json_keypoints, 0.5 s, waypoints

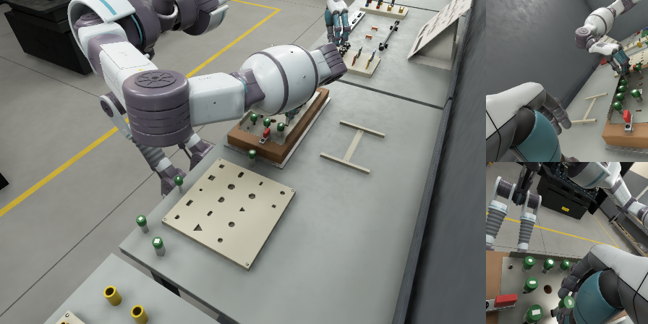R 561 67 958, -1 4 -100, -84 54 3, 14, tips 22 41 153, 33 74 154, 9 75 154. L 523 484 1028, 29 -29 -91, -64 65 -41, 50, tips 21 -23 154, 30 -93 154, 6 -93 154. Base. Camera 925 -699 1567, -41 57 -71, 82 58 0
{"right": {"points": [562.5, 62.6, 1077.8, 575.3, 58.2, 957.4, 547.0, 76.2, 958.4], "thumb": [21.5, 40.6, 152.7], "index": [33.5, 74.3, 154.5], "middle": [8.7, 74.9, 154.2]}, "left": {"points": [487.8, 519.0, 1137.9, 500.4, 507.1, 1014.1, 545.0, 461.7, 1042.7], "thumb": [20.6, -23.2, 153.5], "index": [30.1, -93.2, 154.4], "middle": [6.1, -93.4, 154.2]}, "base": [0.0, 0.0, 0.000]}

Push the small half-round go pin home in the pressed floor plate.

{"right": {"points": [561.9, 62.3, 1071.6, 569.5, 61.3, 951.4, 552.4, 72.0, 951.9], "thumb": [22.6, 56.7, 148.0], "index": [31.8, 65.2, 151.5], "middle": [8.0, 67.4, 151.2]}, "left": {"points": [487.7, 518.8, 1138.1, 500.4, 506.8, 1014.4, 544.8, 461.7, 1042.8], "thumb": [20.8, -23.1, 153.5]}, "base": [0.0, 0.1, 0.000]}
